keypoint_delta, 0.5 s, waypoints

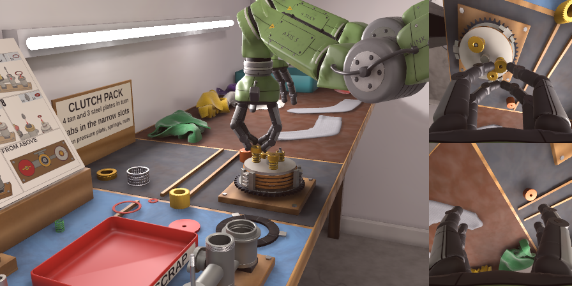R 145 250 1173, 0 100 0, -81 0 -59, 126, tips 18 -74 147, 18 74 146, -18 74 146, -18 -74 147. L 89 285 920, 0 100 0, -98 0 20, 18, tips 18 17 146, 18 -18 146, -18 -7 143, -18 6 142. Base. Camera 391, 0 29 96, 100 1 0

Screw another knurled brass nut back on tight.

R500500500t500500500i500500500m500499501r500500500 L502500500517500500485500498t500491496i500514495m500503499r500497499 B500500500
